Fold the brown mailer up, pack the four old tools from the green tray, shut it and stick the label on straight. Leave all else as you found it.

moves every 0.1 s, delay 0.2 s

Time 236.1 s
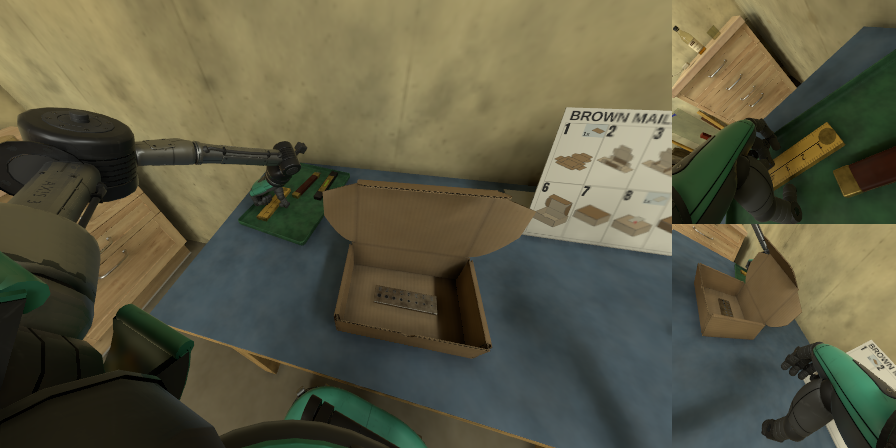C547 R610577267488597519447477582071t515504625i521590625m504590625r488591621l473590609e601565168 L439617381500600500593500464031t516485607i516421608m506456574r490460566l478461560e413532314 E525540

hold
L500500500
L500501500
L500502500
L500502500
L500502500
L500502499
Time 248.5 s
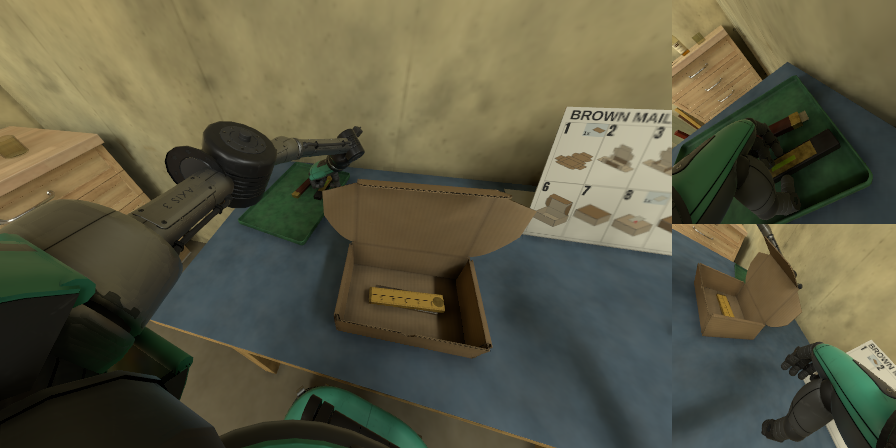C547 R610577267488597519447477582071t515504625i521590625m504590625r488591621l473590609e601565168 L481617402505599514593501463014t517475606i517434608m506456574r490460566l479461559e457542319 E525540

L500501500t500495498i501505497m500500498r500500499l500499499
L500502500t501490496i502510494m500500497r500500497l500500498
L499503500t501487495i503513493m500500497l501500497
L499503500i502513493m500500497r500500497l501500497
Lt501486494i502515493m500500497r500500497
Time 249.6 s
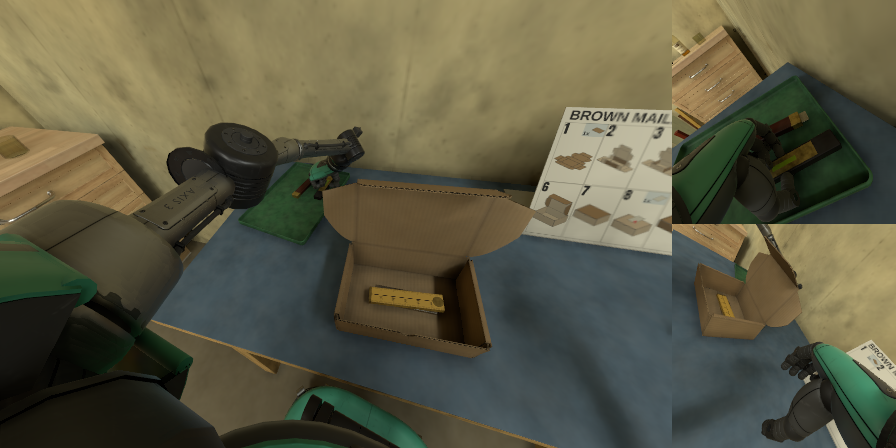C547 R610577267488597519447477582071t515504625i521590625m504590625r488591621l473590609e601565168 L481617403505599514593501463011t518472606i518436608m506456567r491460560l479461554e458542319 E525540

Lm500499498r499499498
hold
hold
L500488500m500499499r500498499l500499499
L499476497
L494469484
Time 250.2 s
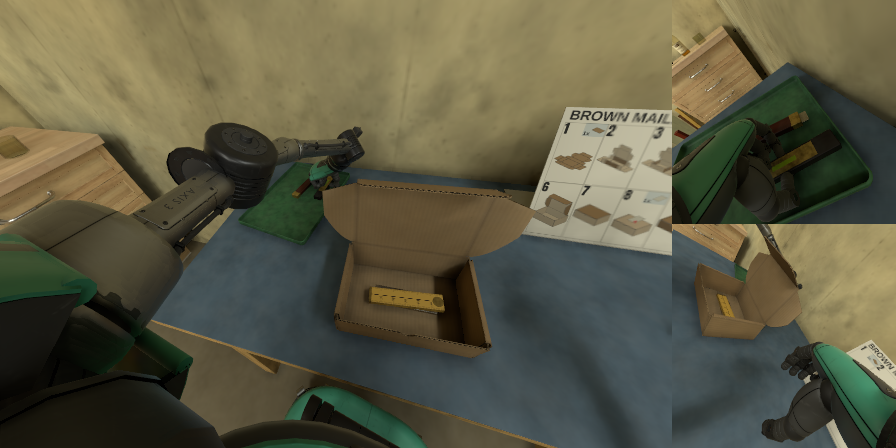C547 R610577267488597519447477582071t515504625i521590625m504590625r488591621l473590609e601565168 L481617403505599514593501463011t518472606i518436608m506455563r490459556l479460551e458542319 E525540

L490473467498499500500
L485474452e447466500
L483474443497499499500e446469495
L480475437496499500500e446473490
L480475436496498500500e449480486
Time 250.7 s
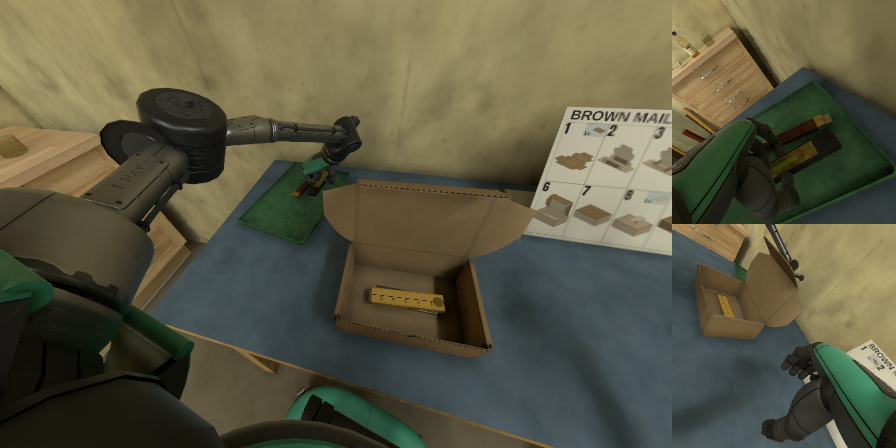C547 R610577267487597519447477582071t515504625i521590625m504590625r488591621l473590609e601565168 L477605391504599513593501463011t518472607i518436608m506455562r490457556l478459551e441529320 E525540

L480476435496498500500e454484484
L480475435496498500500
L480476435496499501500
L481475436496499501500
L488477436495498501500e473495483
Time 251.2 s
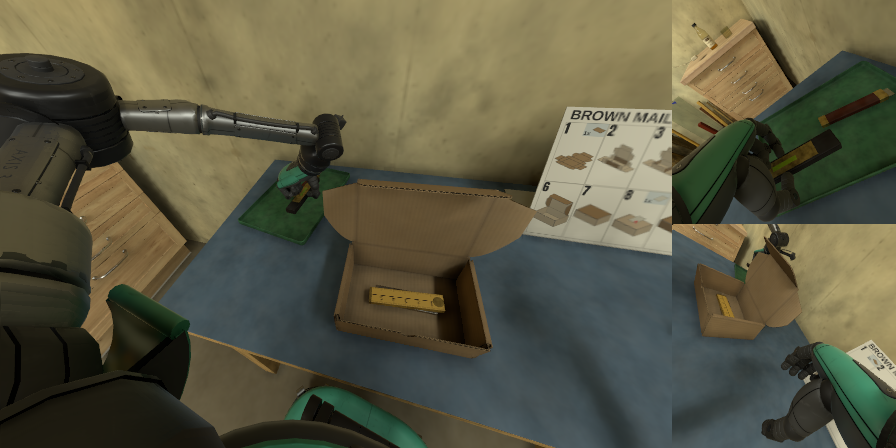C547 R610577267487597519447477582071t515504625i521590625m504590625r488591621l473590609e601565168 L467593359505599509594499465011t518472607i518436608m506455562r490457556l478459551e416519314 E525540

L497479436495498501500e485494490
L511483437494499501500e504490500
L524486438493500502500e524478509
L532490445492501502500e541465512
L536493453493503502500e554446505
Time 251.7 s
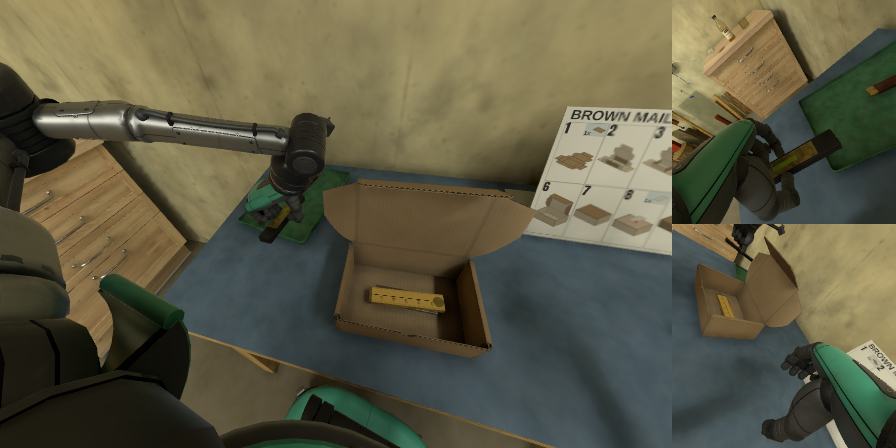C547 R610577267488597519447477582071t515504625i521590625m504590625r488591621l473590609e601565168 L463582327504600503594498467011t518472607i518436608m506455562r490457556l478459551e405517307 E525540

L537496463495509501500e560437494
L539500474499522499500e553452492
L542504483501534497500e541476496
L545508489502540495500e533493501
L548509493502541495500e530498502
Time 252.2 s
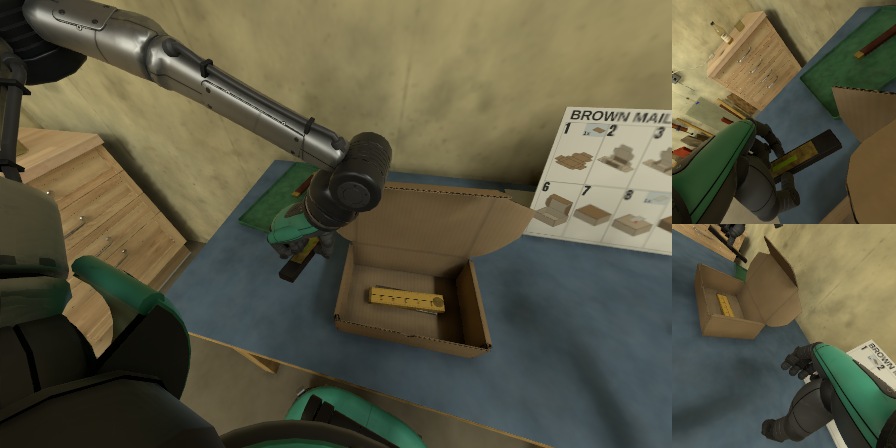C547 R609577267488597519447477582071t515504625i521590625m504590625r488591621l473590609e601565168 L480579306501600497589498454011t518472607i518436608m506455562r490457556l478459551e429494308 E525540

L549509495503541494500e526500502
L550509495503541494500e523501501
L549509494503542494500
L548510495504542495500
L545512496504541494500
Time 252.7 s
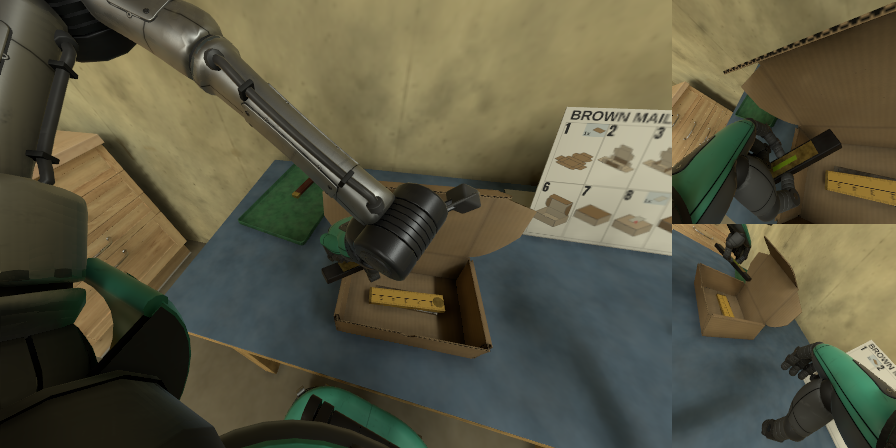C547 R610577267488597519447477582071t515504625i521590625m504590625r488591621l473590609e601565168 L503584302507600499539496408011t518472607i518436608m506455562r490457556l478459551e444492309 E525540

L538519495503535495500e512509505
L524533494502522496500
L512545494
L505549498e523538514
Re500499499 L503544502e512543515
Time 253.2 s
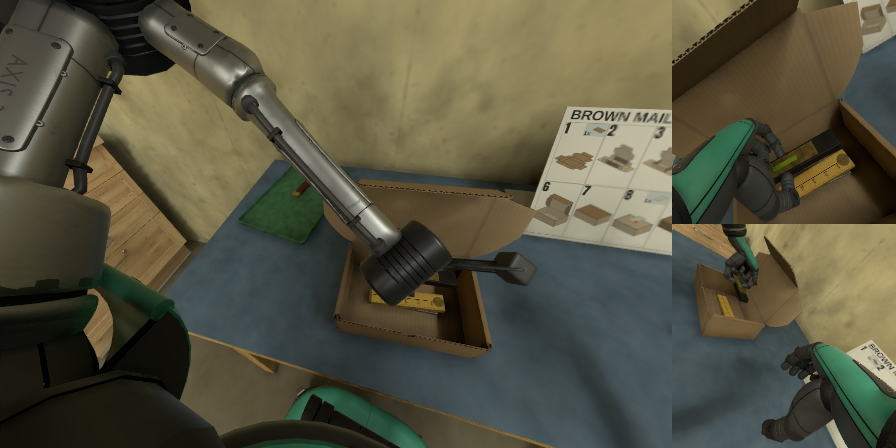C547 R610577267488597519447477582071t515504625i521590625m504590625r488591621l473590609e601565168 L523593300512599498480500402011t518472607i518436608m506455562r490457556l478459551e452496311 E525540

L501533503e502541513
L499522502e496531510
L500509501e496516505
L500503500
hold
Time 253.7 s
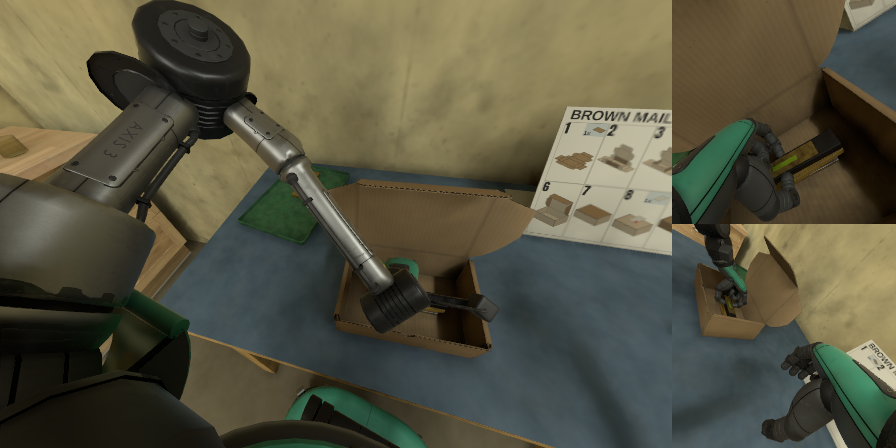C547 R610577267488597519447477582071t515504625i521590625m504590625r488591621l473590609e601564167 L524612300513599498479500402011t518472607i518436608m506455562r490457556l478459551e458515317 E525540

hold
L500501500t500492497i501510496e497504502
L500499500t500499499i500502499e495508502
L500489500t500501500i500499500e490505502
L500476500t500502500i500498500
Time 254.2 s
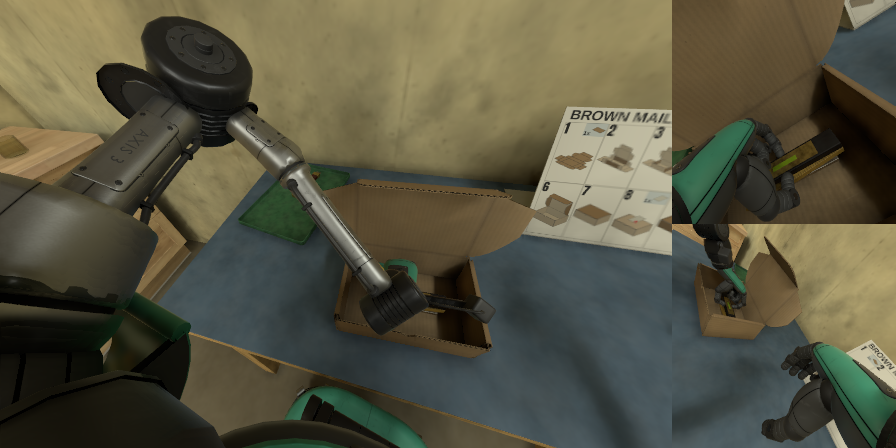C547 R610577267488597519447477582071t515504625i521590625m504590625r488591621l473590609e601564167 L524612300514599498479501402011t518472607i518436608m506455562r490457556l478459551e457517318 E525540

L499460498t500503500i500498500
L496449499499499500500t500503500i500497500m500500501
L488451504499493501500t499508500i499492499m500501505r500501502l500501501e476472493
L478459510499484503500t498508500i499491499m500501506r500502506l500502505e476476494
L464470516498473504500t498505499m500500506r500502504l500501504e476484494
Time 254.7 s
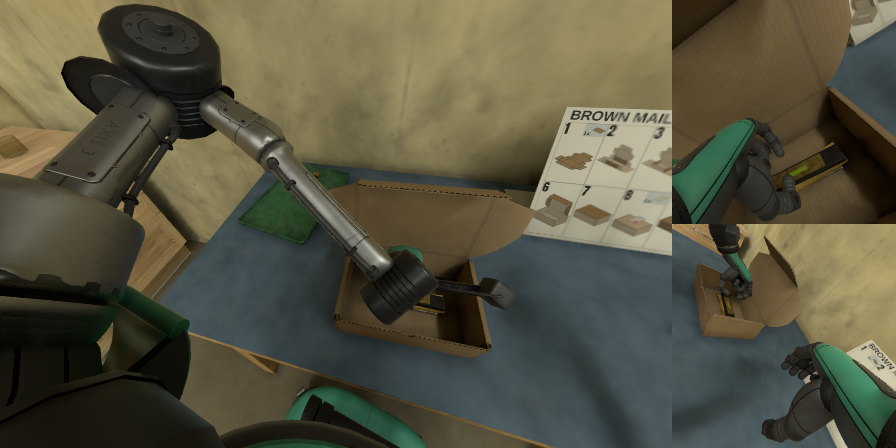C547 R610577267487597519447477582071t515504625i521590625m504590625r488591621l473590609e601564167 L524599299514599497479500402016t518475607i518433609m506455563r490457556l478459551e449512318 E525540

L453479520497465505500i499497500m500500506r500502506l501501506e473490495
L447485522498461506500m500501505r500501505e473495496
L446486524498460506500m500501504l501501504e471497495
L446488527498463505500l500500502e464502494
L447492532498469505500r500500501e459505492
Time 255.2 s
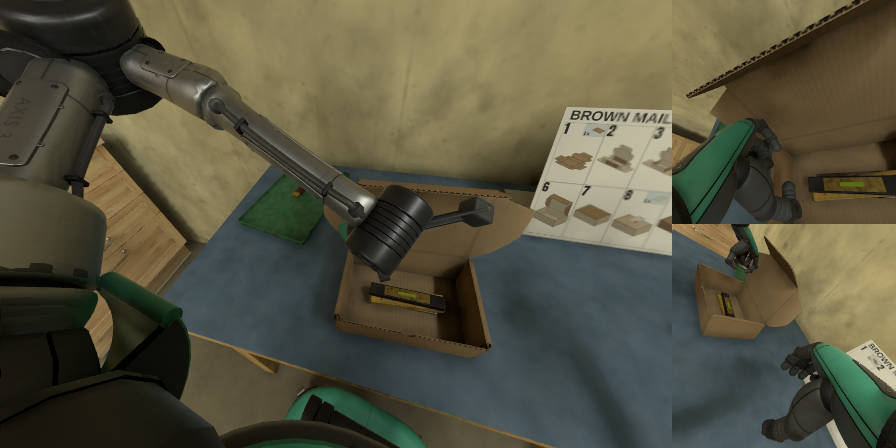C547 R610577267488597519447477582071t515504625i521590625m504590625r488591621l473590609e601564167 L506584307509600499524497403027t516482606i516424608m506456572r490460563l479461557e436505315 E525540

L447498540499478504500r500500501e452511489
L448503547499486502500e449515484
L450507551500490501500e451517482
L454509553500491501500e462518484
L465511557500492502500e483513493
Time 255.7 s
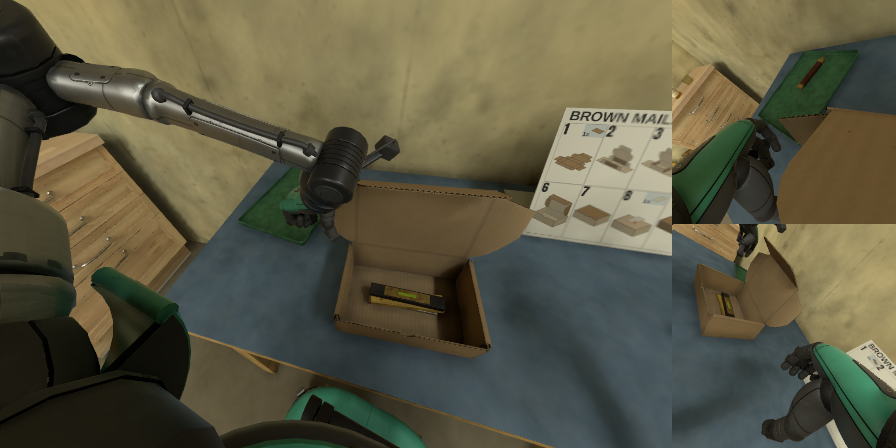C547 R610577267488597519447477582071t515504625i521590625m504590625r488591621l473590609e601565167 L480581324504600499565497424026t516482606i516424608m506456574r490460566l479461559e414509310 E525540

L477514561500492502500e500510503
L489517566501492502500t500499500i500501500e515511513
L495519568502492502500
L498520569502492502500t500498500i500503499m500500499
L499520569501492501500t500499500i500501500m499500500
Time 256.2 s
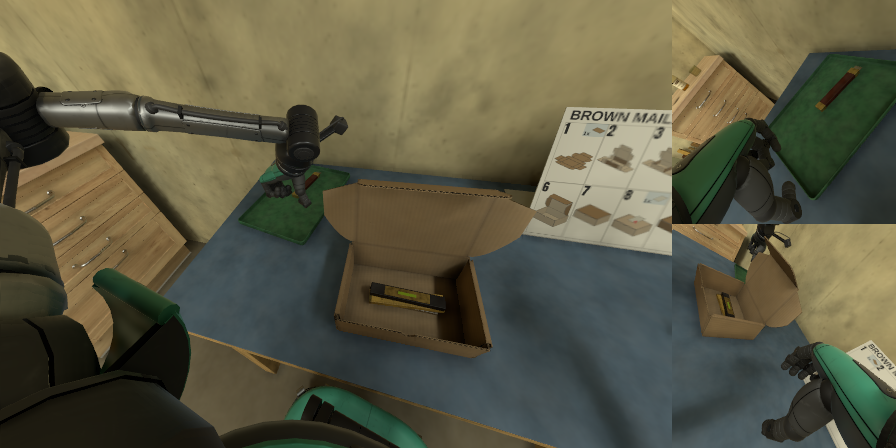C547 R610577267488597519447477582071t515504625i521590625m504590625r488591621l473590609e601564168 L465587353503600498575496434026t516482606i516424608m506456574r490460566l479461559e406515308 E525540

L499520568501492501500m500500501e545513520
L499519567502492501500m500500501e548516517
L499516559502493501500e549519514
L499515550502494501500
L500512543502495501500
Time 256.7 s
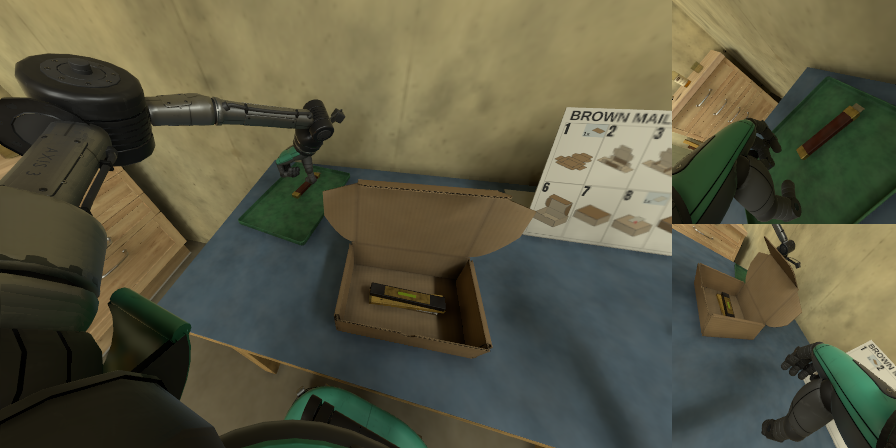C547 R610577267488597519447477582071t515504625i521590625m504590625r488591621l473590609e601564167 L465596387501600498584498445024t516480606i516426608m506456575r490460566l479461559e427522318 E525540

L500509528502497501500
hold
L500500503
hold
L500500500
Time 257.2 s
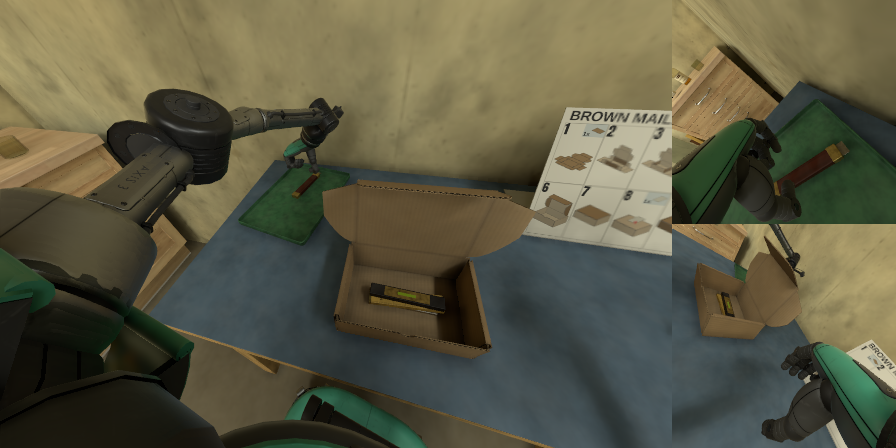C547 R610577267488597519447477582071t515504625i521590625m504590625r488591621l473590609e601564167 L464601404500600499587499451024t516480606i516426608m506456575r490460566l479461559e445532320 E525540

hold
L500502500
L499514500
L499528499
L499532499
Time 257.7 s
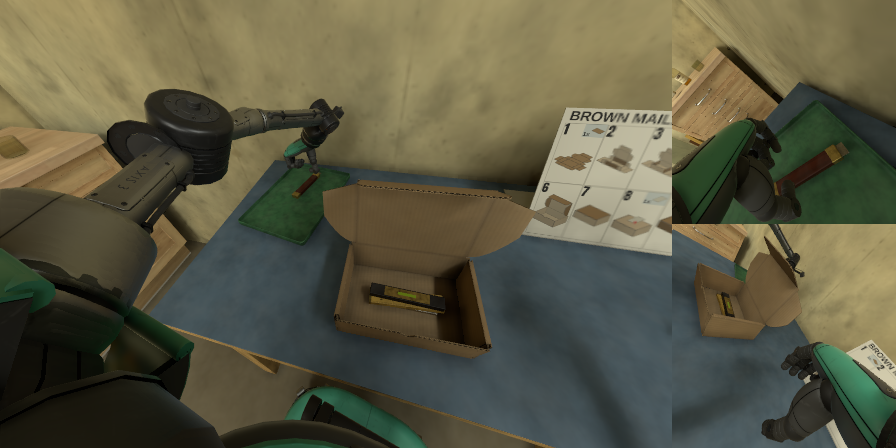C547 R610577267488597519447477582071t515504625i521590625m504590625r488591621l473590609e601564167 L464602405500600500587500451024t516480606i516426608m506456575r490460566l479461559e445532320 E525540

L499525499
L500519499
L500517499
L500511500
L500505500
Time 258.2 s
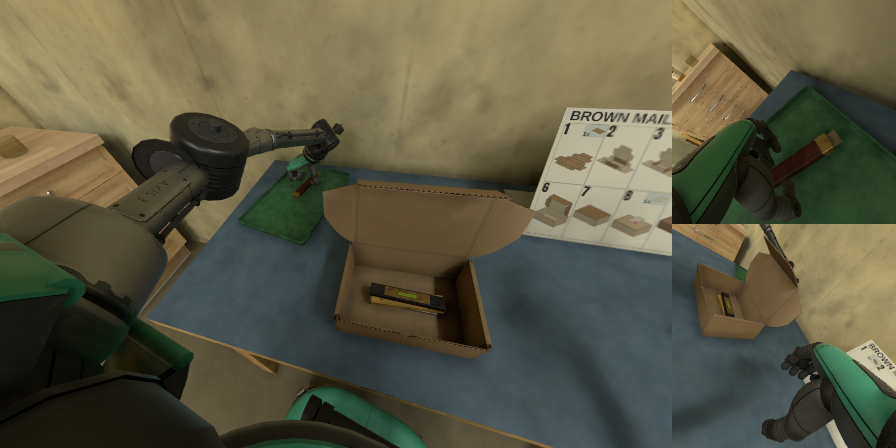C547 R610577267488597519447477582071t515504625i521590625m504590625r488591621l473590609e601564167 L464614404500600500587500451024t516480606i516426608m506456575r490460566l479461559e448539320 E525540

hold
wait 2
L500501500
L500502500
L500503499
L499502500
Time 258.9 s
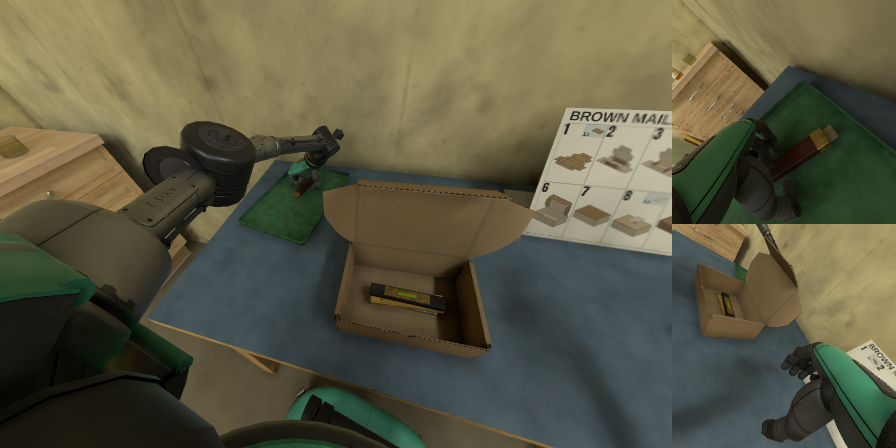C547 R610577267488597519447477582071t515504625i521590625m504590625r488591621l473590609e601564167 L464617405500600500587500451024t516480606i516426608m506456575r490460566l479461559e450542320 E525540

L499502500
L500503500t500499500i500502500
Lt501496500i501505500
hold
Li501505500
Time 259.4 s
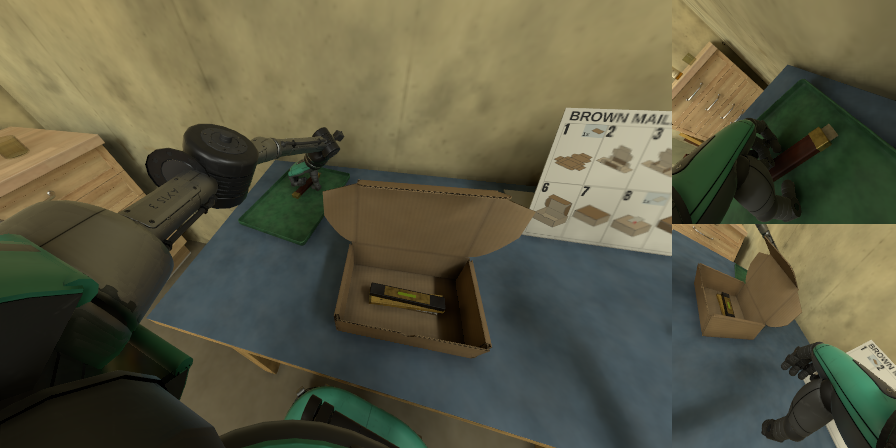C547 R610577267488597519447477582071t515504625i521590625m504590625r488591621l473590609e601565168 L464618405500600500587500451023t516480606i516426607m506456575r490460566l479461559e450543320 E525540

Lt501497501i500504501
Li500504501
Lt501497501i500504501
Lt501497500i500499500
Lt501496500
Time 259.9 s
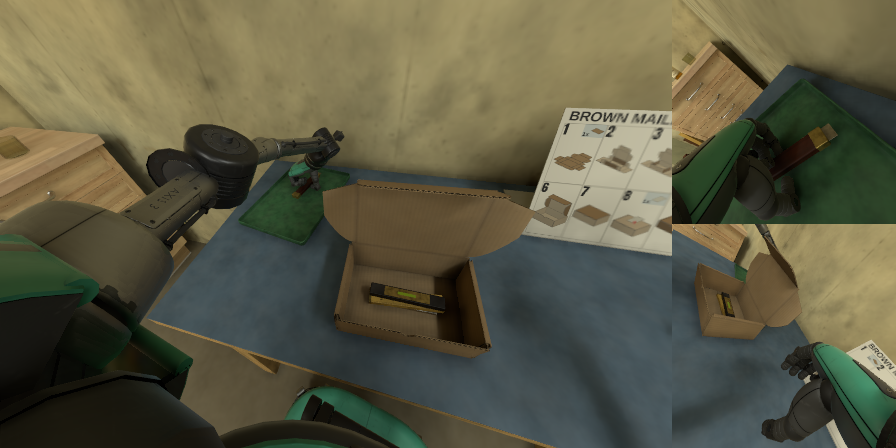C547 R610577267488597519447477582071t515504625i521590625m504590625r488591621l473590609e601565168 L464618405500600500587500451015t517476606i517433607m506456575r490460566l479461559e450543320 E525540

hold
Lt500496500
hold
Lt500497500
Lt500498499i500504499m500500499r500500499
Lt501493497i501509497m500500497r500500497l501500497
L499502500t501488495i502513495
Lm500500497r500500497
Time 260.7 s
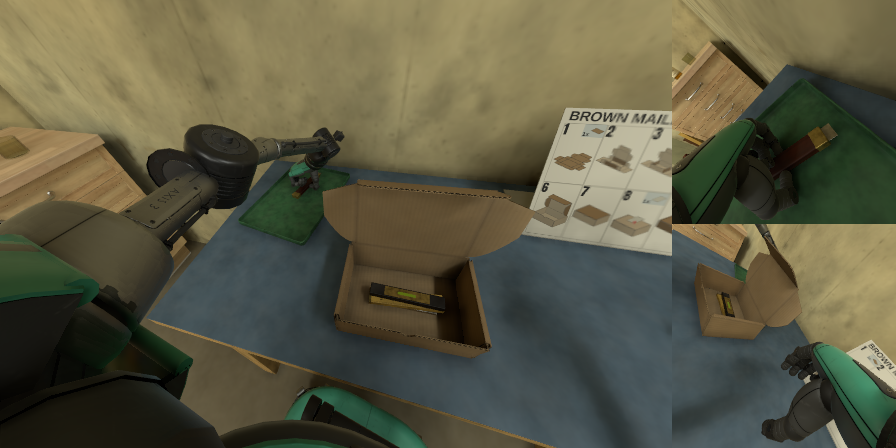C547 R610577267488597519447477582071t515504625i521590625m504590625r488591621l473590609e601564168 L464618405500600500587500451009t517470606i517434607m506456574r490460565l479461559e450543320 E525540

Lt501487495i502512495m500500497r500500497l501500498
Li502513495m500500497l500500498
L500499500m500500497r500500497l500500498
L500489500m500500497r500500497l500500498
L499477498
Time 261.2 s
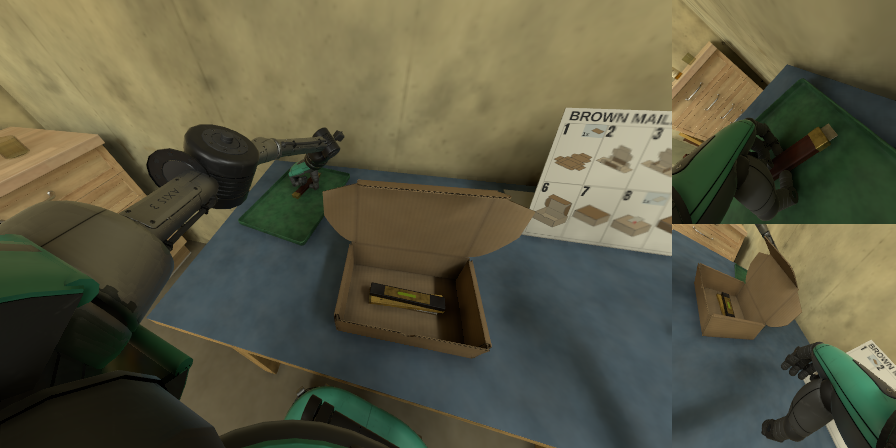C547 R610577267488597519447477582071t515504625i521590625m504590625r488591621l473590609e601564168 L464618405500600500587500451009t517469606i517434607m506456569r490460561l479461555e450543320 E525540

L499470486m500500497r500499498l500499498
L499472470
L498475456m500500497e453468497
L497475444500499500500t502487493m500499498r499499499l500499499e452469492
L498474436
